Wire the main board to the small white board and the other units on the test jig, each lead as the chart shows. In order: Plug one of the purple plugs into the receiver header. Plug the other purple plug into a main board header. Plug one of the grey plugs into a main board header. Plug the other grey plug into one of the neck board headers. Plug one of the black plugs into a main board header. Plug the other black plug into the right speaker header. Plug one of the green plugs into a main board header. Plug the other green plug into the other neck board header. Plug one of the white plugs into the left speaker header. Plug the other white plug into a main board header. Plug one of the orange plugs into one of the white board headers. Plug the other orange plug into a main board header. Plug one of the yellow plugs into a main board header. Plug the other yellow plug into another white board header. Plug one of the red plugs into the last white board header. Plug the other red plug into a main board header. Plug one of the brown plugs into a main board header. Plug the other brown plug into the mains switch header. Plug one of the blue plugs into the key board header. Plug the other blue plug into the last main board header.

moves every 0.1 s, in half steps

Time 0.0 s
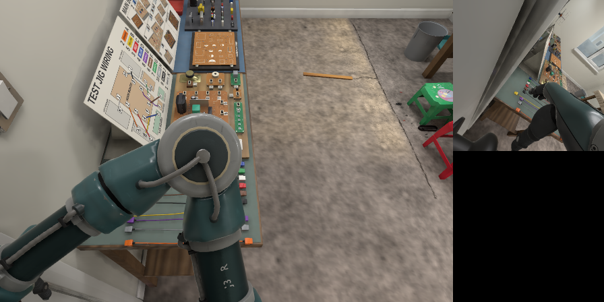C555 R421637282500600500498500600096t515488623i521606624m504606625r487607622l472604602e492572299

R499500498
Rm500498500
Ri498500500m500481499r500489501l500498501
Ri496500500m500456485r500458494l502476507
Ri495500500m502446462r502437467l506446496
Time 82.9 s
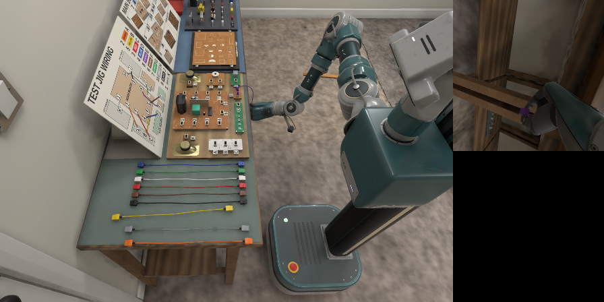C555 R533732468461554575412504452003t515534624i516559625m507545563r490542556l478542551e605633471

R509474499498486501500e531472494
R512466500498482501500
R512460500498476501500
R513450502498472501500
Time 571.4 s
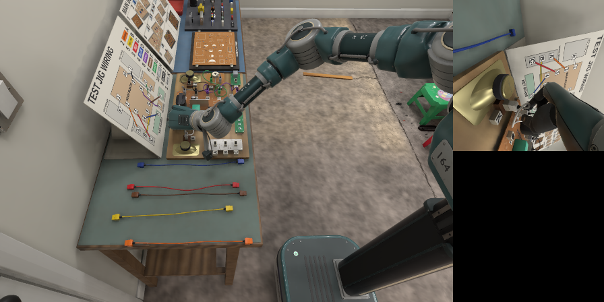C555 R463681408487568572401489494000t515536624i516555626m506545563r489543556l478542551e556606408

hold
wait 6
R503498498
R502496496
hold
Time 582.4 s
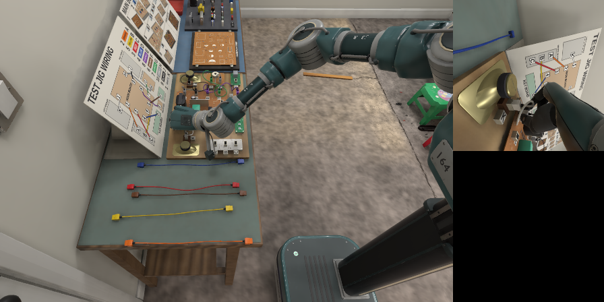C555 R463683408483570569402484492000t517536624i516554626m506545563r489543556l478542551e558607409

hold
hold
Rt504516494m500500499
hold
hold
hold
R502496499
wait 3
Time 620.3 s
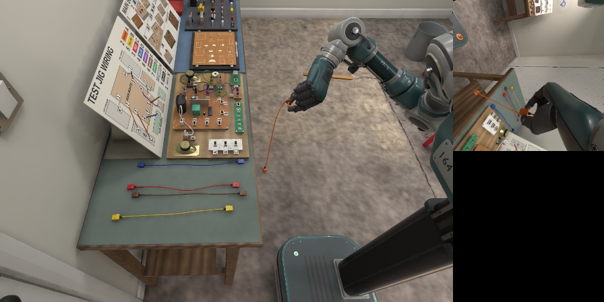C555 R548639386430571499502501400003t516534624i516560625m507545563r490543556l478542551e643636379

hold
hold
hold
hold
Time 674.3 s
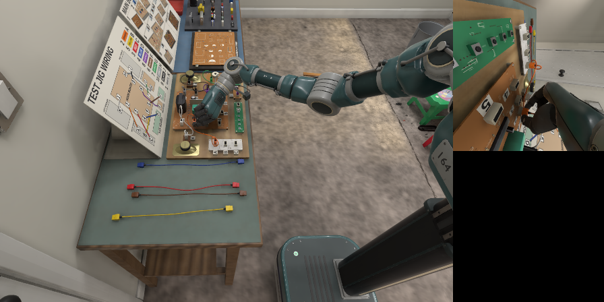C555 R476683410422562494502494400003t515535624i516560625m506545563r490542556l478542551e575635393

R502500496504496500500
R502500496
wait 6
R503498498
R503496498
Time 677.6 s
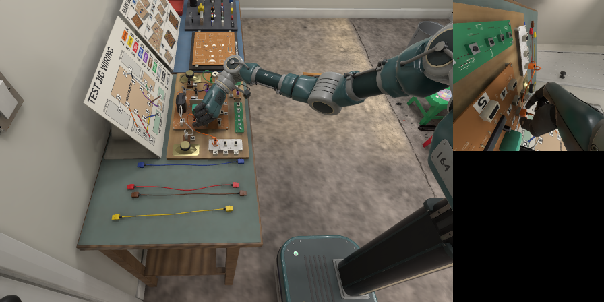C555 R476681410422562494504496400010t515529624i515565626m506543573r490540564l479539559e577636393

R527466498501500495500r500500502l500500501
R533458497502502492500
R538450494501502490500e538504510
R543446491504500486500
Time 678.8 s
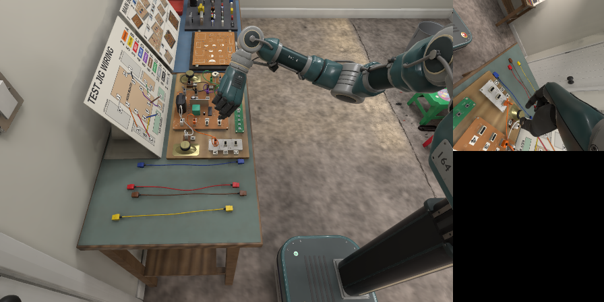C555 R499657395453588500501501400011t515529624i515565626m506543574r490540566l479539560e594633402

R525478435500500472500
R523478436499500470500e474496499
R523480436499500470500
R518486434500500472500e470490504
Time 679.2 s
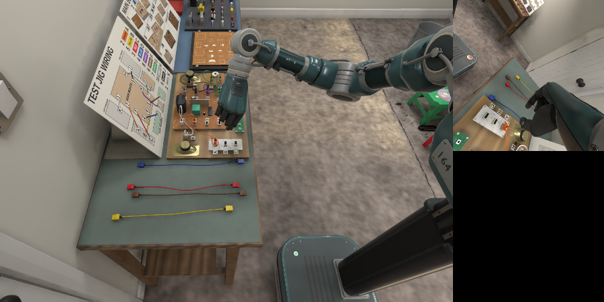C555 R505653381474596500501500400011t515529624i515565626m506543574r490540566l479539560e589632402

R514492436500498472500e469480514
R510500437499498470500e464478514
R506508439499500470500e461480509
R504514440499502470500
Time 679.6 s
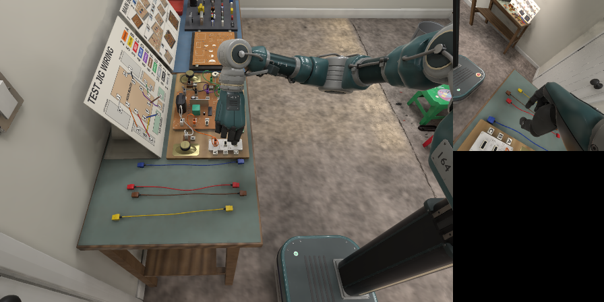C555 R508653368496600500502501400011t515529624i515565626m506543574r490540566l479539560e581628404

R500518440499500470500e453494486
R495522439499500470500e448494482
R494524441501500469500
R494524441501500469500e447496473
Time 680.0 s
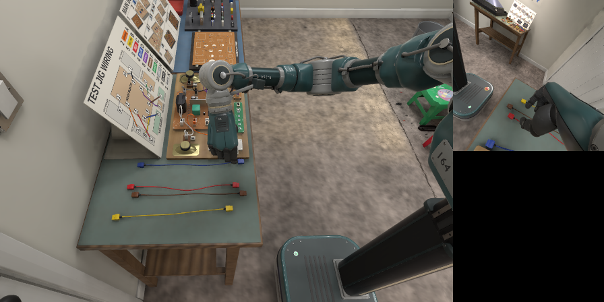C555 R507658355519598501502500400011t515529624i515565626m506543574r490540566l479539560e570628399

R493524440500500472500
R495526443500500472500e452498465
R494532446500500472500e453494467
R490538450499502475500
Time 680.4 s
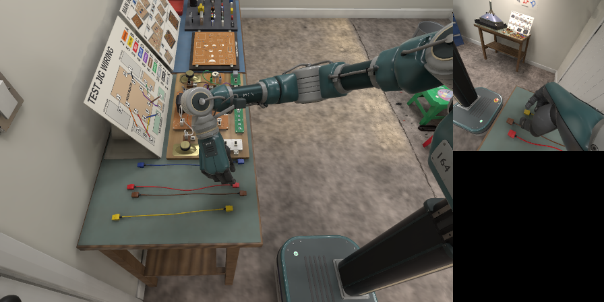C555 R506664343541591501502500400011t515529624i515565626m506543574r490540566l479539560e559627392

R489544453500502477500
R489548458501500478500
R488552463500500484500
R490554471500500488500
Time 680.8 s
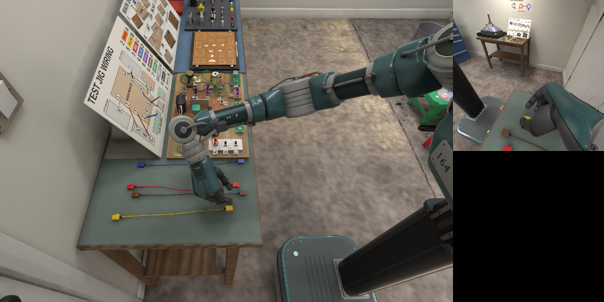C555 R504675334555583501501500400011t515529624i515565626m506543574r490540566l479539560e551628381

R495548480501500490500
R497538488500500493500
R498530492
R500518496
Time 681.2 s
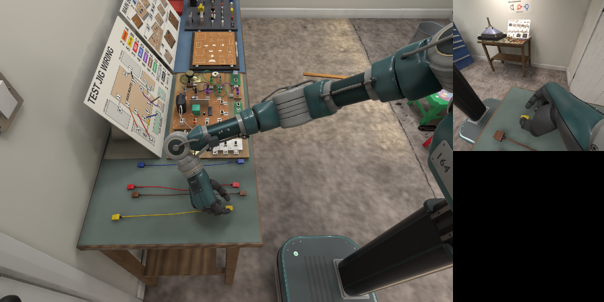C555 R503684331560580501501500400011t515529624i515565626m506543574r490540566l479539560e547628373

R502506496
R503500498
hold
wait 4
R502500499
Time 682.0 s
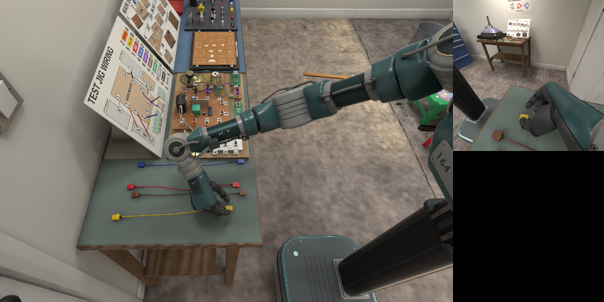C555 R503685331560580501501500400011t515529624i515565626m506543574r490540566l479539560e547628373

R502504499
R500506500
R500508500
R503508501
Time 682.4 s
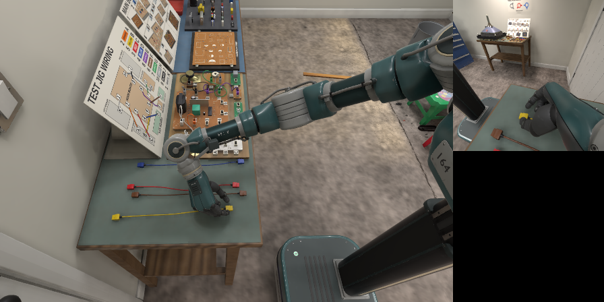C555 R502686331560580501501500400011t515529624i515565626m506543574r490540566l479539560e546628372

R503508501
R503508501
R503506501
R503506501
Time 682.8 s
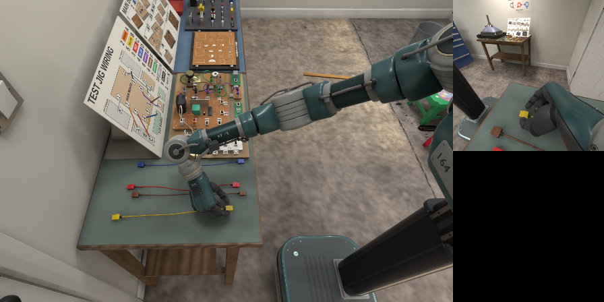C555 R503688331560580501501500400011t515529624i515565626m506543574r490540566l479539560e546628372

R502508499
R501508497
R501508497
R502506499
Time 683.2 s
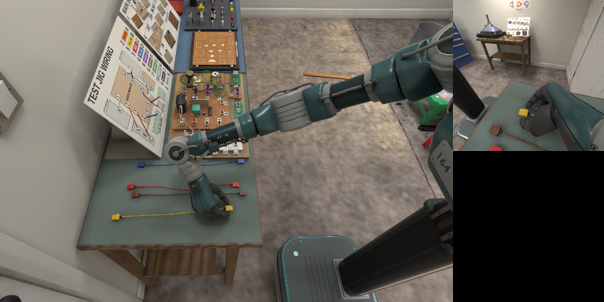C555 R502690331560580501501500400011t516529624i515565626m506543574r490540566l479539560e545628370

hold
R503498498t499500500
hold
hold
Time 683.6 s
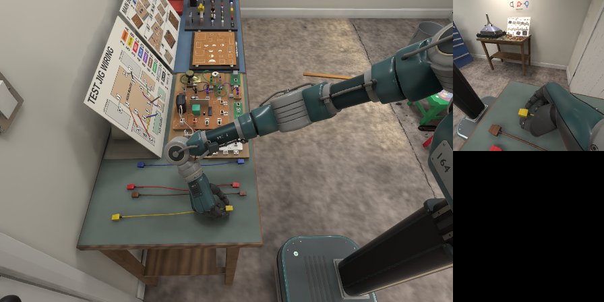C555 R502690331560580501501500400011t515529624i515565626m506543574r490540566l479539560e545628370

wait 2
Rt499499500
Rt499505500i500494500
Rt500505500
Ri501494500
Rt500505500i501493500
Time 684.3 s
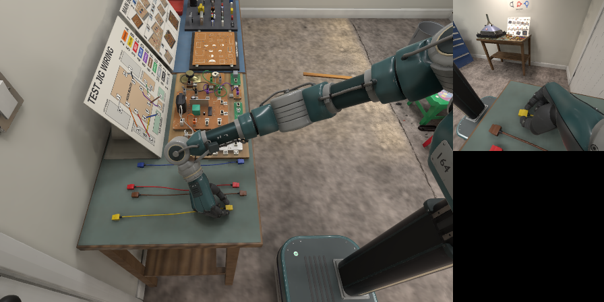C555 R502690332560580501501500400006t515532625i516561626m506543574r490540566l479539560e545628370

Rt500504499i501495499
R503500498t500509497i501491496m500500498r500500498l500500498
Rt500510497i501491496m500500497r500500497l501500497
Rt500506498i500495498m500500497
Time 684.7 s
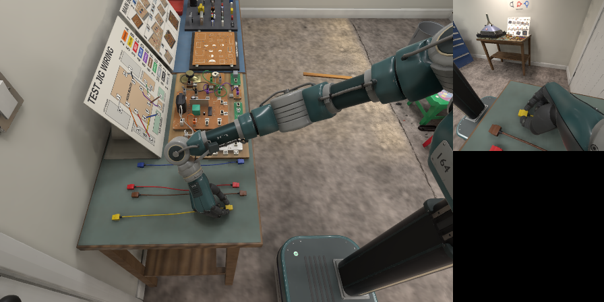C555 R502690331560580501501500400004t515532625i516558625m506544572r490540564l479539558e545628370

Ri501496499m500500497r500500497l501500497
Rm500500497r500500497
Rm500500497
Rm500500497r499501498l500501499
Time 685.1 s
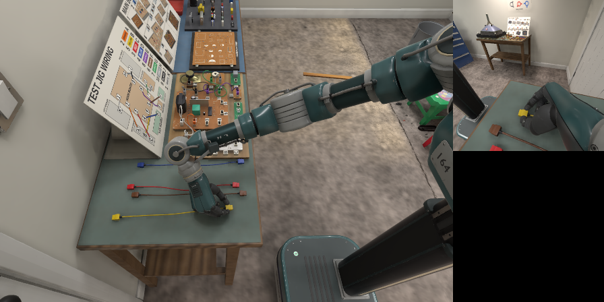C555 R502690331560580501501500400005t515532624i516559626m507544568r491540560l479539555e545628370

hold
R503496498
R503492498
R506488499
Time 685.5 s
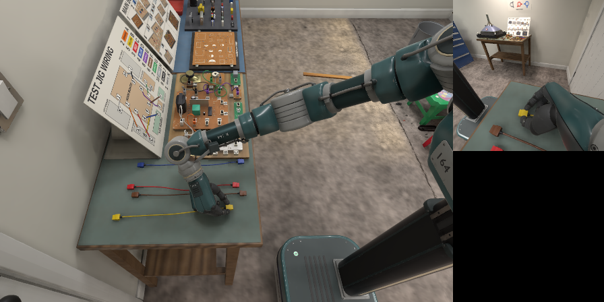C555 R503689331560580501501500400004t515532624i516559626m507544567r490541560l479540554e546628371

R513486499
R519490501
R526496501
R530500499
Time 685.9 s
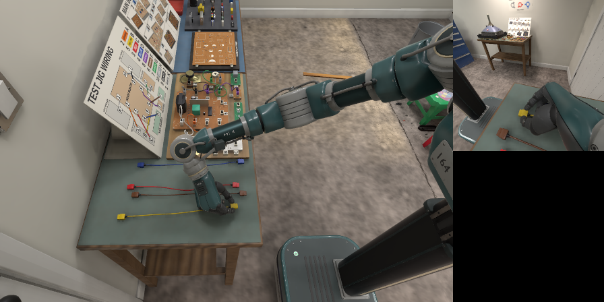C555 R507688332560580501501500400004t515532624i516559626m507544567r490541560l479540554e550630375

R530500499
R530498499
R530500499500500500500
R530500499499500503500
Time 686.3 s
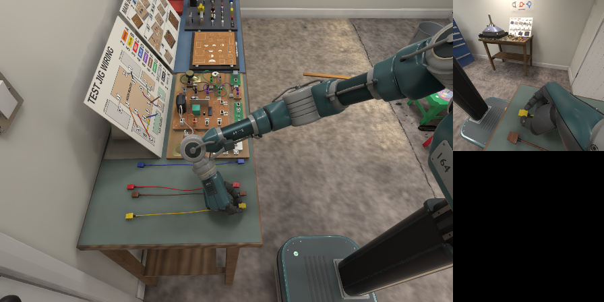C555 R513688332559580501502500400004t515532624i516559626m507544567r490541560l479540554e555632379

R530500499
R530500499
R529500497t502505499r500501500
R529500497
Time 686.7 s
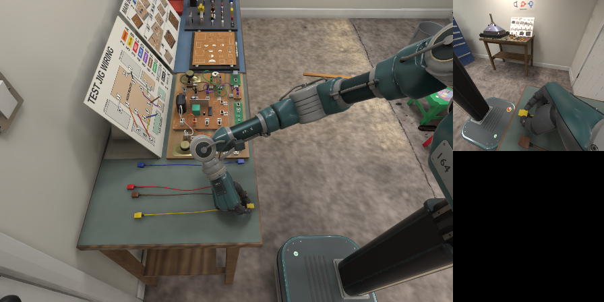C555 R519688332559581501501500400005t516532624i516559626m507544567r490541560l479540554e561634383

R529498497
R530498496501500502500
R530498499
R530502499499500503500
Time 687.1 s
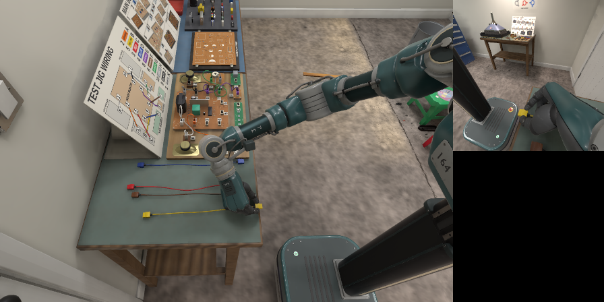C555 R525688332558582501501500400005t516532624i516559626m507544567r490542560l479540554e566635387

R528504500499500505500
R528508500501500509500
R528512500501500513500
R525512499499500514500
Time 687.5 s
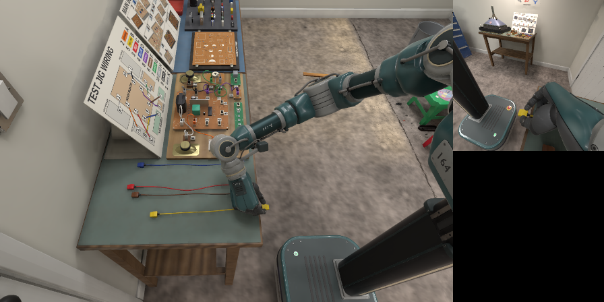C555 R530691332551586501501500400005t516532624i516559626m507544567r490542560l479540554e572636391

R520508498499500510500
R511504498500500507500
Re509504499
R503500498
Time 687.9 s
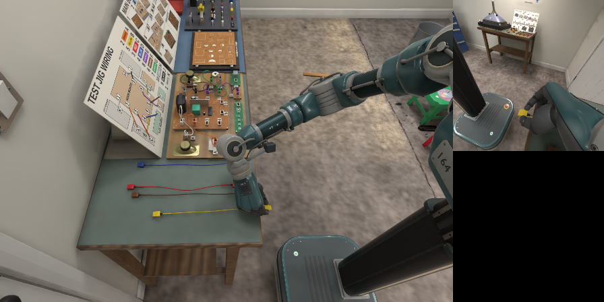C555 R532692332547588500501500400005t516532624i516559626m507544567r490542560l479540554e576636393

hold
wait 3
Rt500504499i500497499
Rt500501500i500499500
Rt500499500i500501500
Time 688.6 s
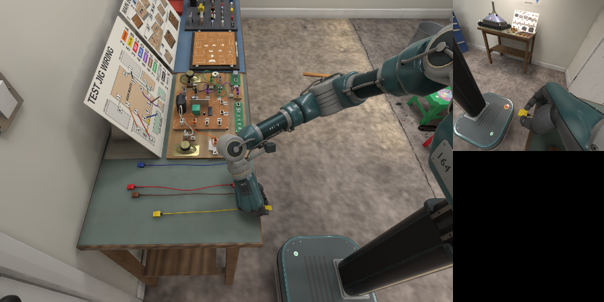C555 R532692332547588500501500400005t516532625i516560626m507544567r490542560l479540554e576636392

Rt500499500i500501500
Rt500498500i500502500
Rt500497500i500503500
Rt500495500i499507500m500500501r500500501l500500501
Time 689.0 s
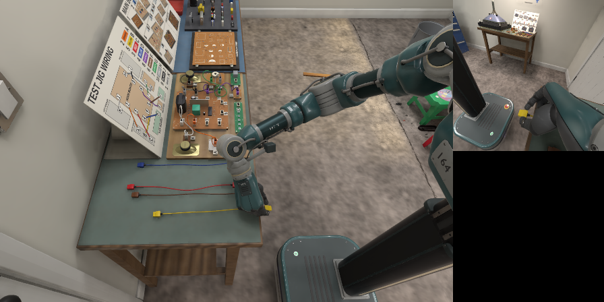C555 R532692332547588500501500400009t516529625i516562626m507544567r490542560l479540554e576636392

Rt499497500m500499503r500500502l500499502
Rm500500505l500499504
Rm500500505r500500502l500499503
Rm500501503r500500502
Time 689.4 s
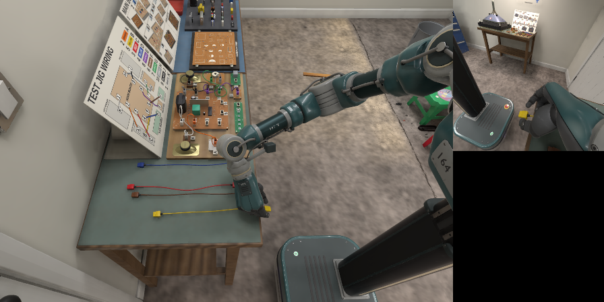C555 R532692332547588500501500400015t515526625i515568626m507543571r490541562l479539558e576636392

Rm500500502r500500502l500500502
Rm500500502r500500502
hold
Rr500499501
Rr500499501
hold
Rr500500501
Rr500500501
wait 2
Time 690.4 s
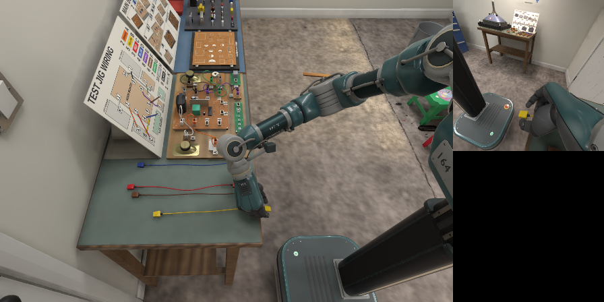C555 R532692332547588500501500400015t515526625i515568626m507543574r490540566l478539560e576636392

R502502499499496503500
R502506499500494504500
R503510498501492506500
R503508498499492505500
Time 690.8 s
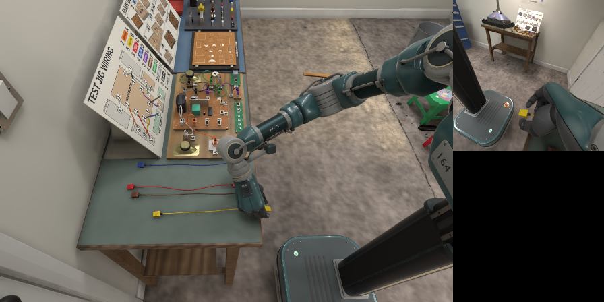C555 R532693332544590503506500400015t515526625i515568626m507543574r490540566l478539560e576636392

R502504499
R502502499501498502500
hold
hold
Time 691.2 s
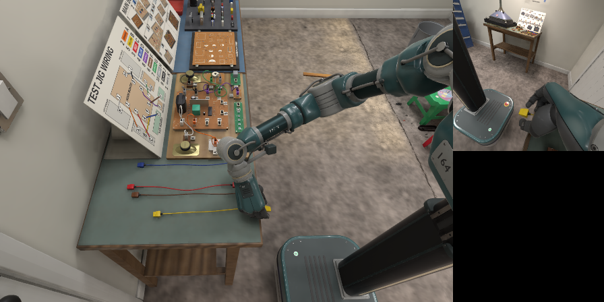C555 R532694332543590503508500400015t515526625i515568626m507543574r490540566l478539560e576636392

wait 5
Rt500506500i501493500
hold
Rt500506500i501493500
Rt500505500i500493500
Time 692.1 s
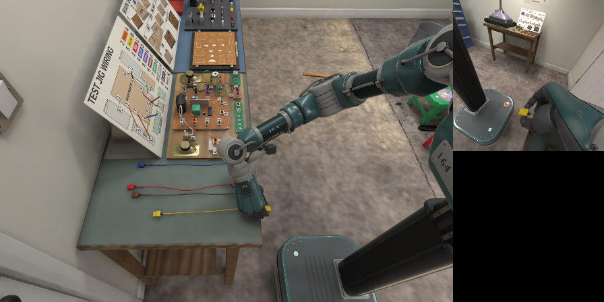C555 R532694332543590503508500400006t515532625i516561626m507543574r490540566l478539560e576636392

Rt500505500i500493500
Rt500504498i500495498
Rt501508497i502491496m500500498r500500498l501500498
Rt501511496i502489495m500500497r500500497
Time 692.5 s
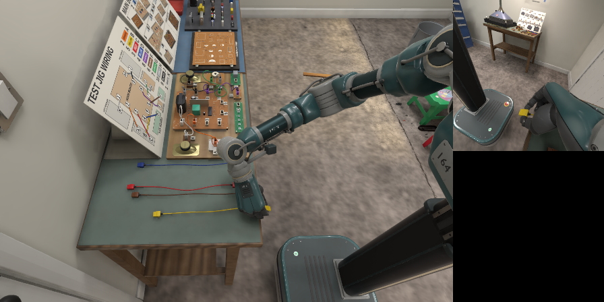C555 R532694332543590503508500400004t515532624i516559626m507544573r490540565l479539559e576636392

Ri502490497m500500497r500500497l501500497
Rt501512497i501490497m500500497r500500497
Rt501511497m500500497r500500497l501500497
Rm500500497r500500497
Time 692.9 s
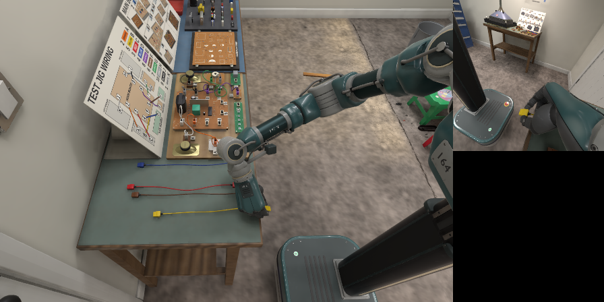C555 R532694332543590503508500400004t515533624i516559626m507544569r490540561l479539555e576636392

hold
Rt501514496i502486495m500500497r500500497l500500498
Rt501515495i502485494m500500497l500500498
Rm500500497r500501497
Ri503485495m500500497l500501498
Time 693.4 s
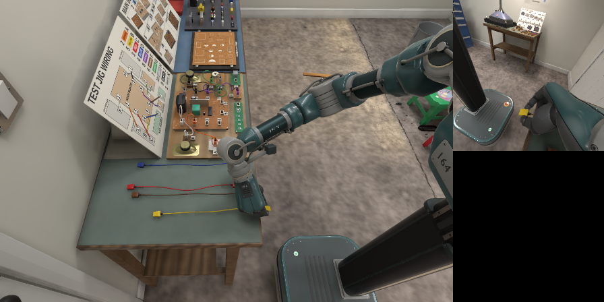C555 R532694332543590503508500400003t515533624i516559625m507544565r490540558l479539553e576636392

hold
hold
Rm500501499r499501499l500501499
hold
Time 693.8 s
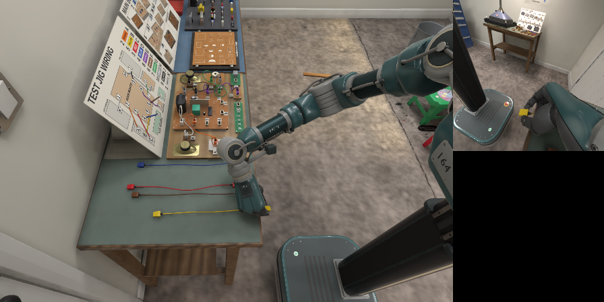C555 R532694332543590503508500400003t514534624i517559626m507544563r490541557l479541551e576636392

hold
Rt503514495r500502500l500501500e505506493
R501498497e515520478
Re519528466
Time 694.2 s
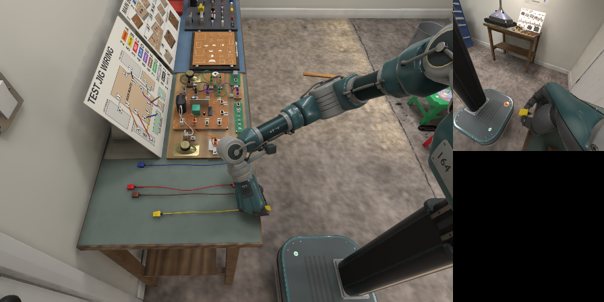C555 R532694332543590503508500400004t515533624i517559626m507545563r490543556l478542551e577638390

R502500496500500500500e521530460
R502500499e522530457
Re516524463
hold
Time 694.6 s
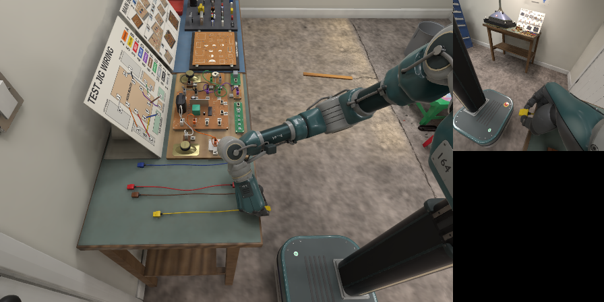C555 R532694332544590503507499400004t515533624i517559626m507545563r490543556l478542551e582645381

hold
R502494499
R502486499
R497478499501502502500
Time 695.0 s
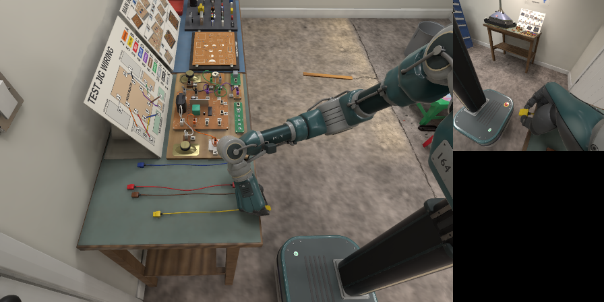C555 R532692332543590503508499400004t515533624i517559626m507545563r490543556l478542551e582645381

R495474499
R493466500500502504500e493490516
R488460500500502504500e489484525
R487454498500502504500
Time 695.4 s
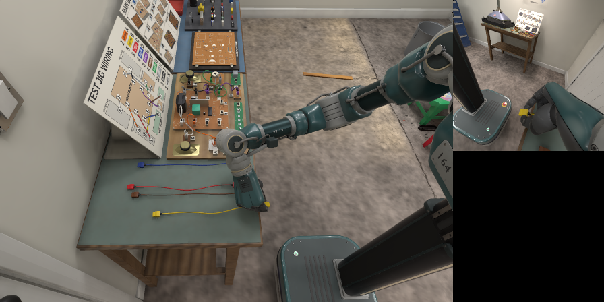C555 R530686332541591503506500400004t515533624i517559626m507545563r490543556l478542551e581643384

R486448499500504504500
R483440498499504505500t503514496e479476528
R478434499500502507500
R473434497500502507500
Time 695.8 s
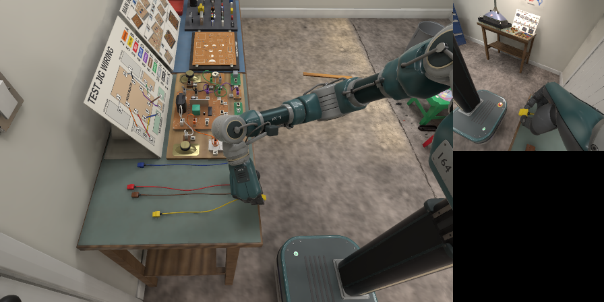C555 R526673332537593502504500400004t516533624i517559626m507545563r490543556l478542551e576638389

R466434494500502507500e462474518
R462434494500502507500e454464524
R461434500501502509500
R461438500501502509500e459472505
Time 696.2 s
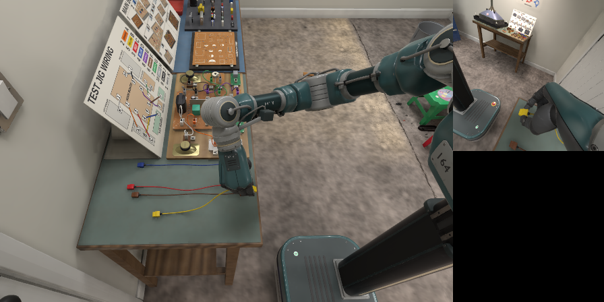C555 R517658332531595501502500400004t516533624i517559626m507545563r490543556l478542551e567632392

R460440498500500507500e456462512
R459442496498500508500
R457444497499500510500
R459446496499500510500
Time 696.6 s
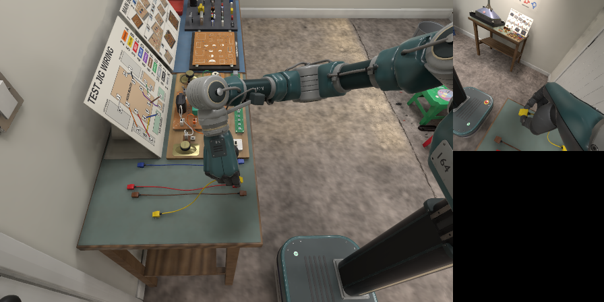C555 R507646332525597500502500400004t516533624i517559626m507545563r490543556l478542551e558625393

R456446495501500509500e459464501
R451446496502500511500e456454504
R450450497500500512500
R449454495499500510500
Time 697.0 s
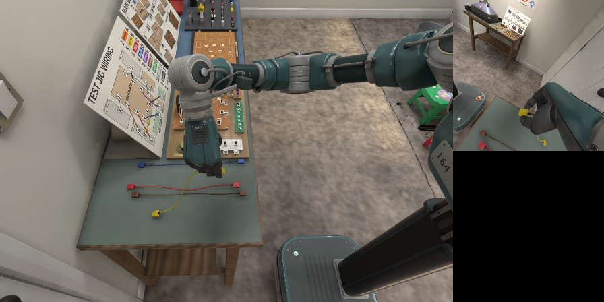C555 R496635332518598500502500400004t516533624i517559626m507545563r490543556l478542551e549617392

R446454494500500512500
R444454495500500512500
R447452496500500512500
R456450495501502513500
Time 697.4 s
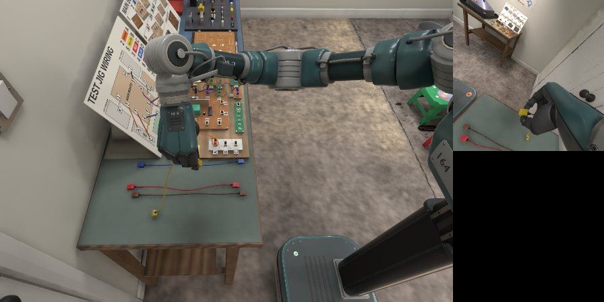C555 R483625331510600500502500400004t516533624i517559626m507545563r490543556l478542551e540610388

R466450497500500516500
R478454501500500516500
R488456507500500516500
R498460513500500516500
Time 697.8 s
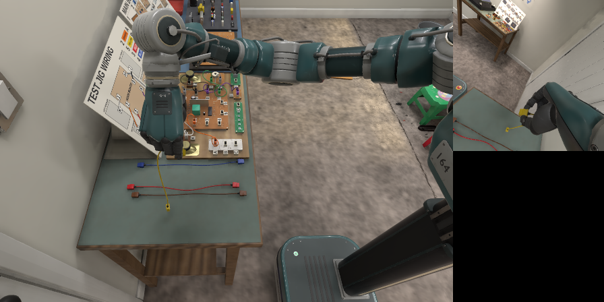C555 R477615332498600500502500400004t516533624i517559626m507545563r490543556l478542551e537605387

R507464517500500516500
R519468521499500514500
R531472526501500513500
R544476532501500513500
